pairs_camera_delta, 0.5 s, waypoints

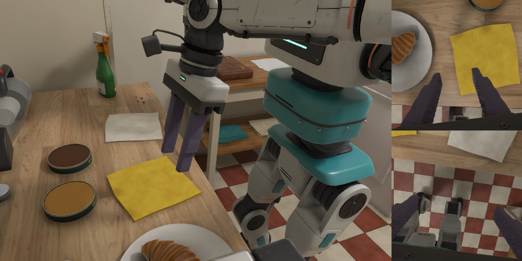R 4 -162 789, -4 86 52, -35 -50 79, 128. L -38 47 536, -24 87 43, -51 -49 71, 52. Camera 1358, 4 -85 -52

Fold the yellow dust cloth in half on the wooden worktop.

R: position x=+0 y=+0 z=+0 | L: position x=-27 y=+58 z=+40 rotation rx=-1.2 ry=-5.0 rz=+2.5
